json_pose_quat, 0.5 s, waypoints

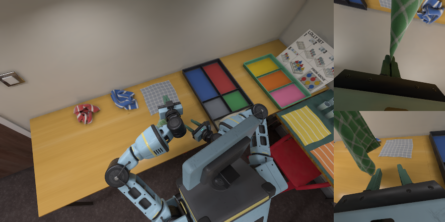R 489 -59 980, 86 28 -43, 33 -94 3, 44. L 598 62 1191, 92 -16 -35, 16 99 -4, 2. Base. Camera 181 274 1943, 41 -22 -89, -41 -91 4
{"right": {"position": [0.489, -0.059, 0.980], "rotation": [0.075, -0.833, -0.148, -0.528], "gripper": 0.044}, "left": {"position": [0.598, 0.062, 1.191], "rotation": [0.568, 0.056, 0.819, -0.062], "gripper": 0.002}, "base": [0.000, 0.000, 0.000]}

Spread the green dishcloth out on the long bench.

{"right": {"position": [0.486, -0.056, 0.975], "rotation": [0.084, -0.829, -0.130, -0.537]}, "left": {"position": [0.598, 0.061, 1.194], "rotation": [0.571, 0.070, 0.816, -0.050], "gripper": 0.000}}
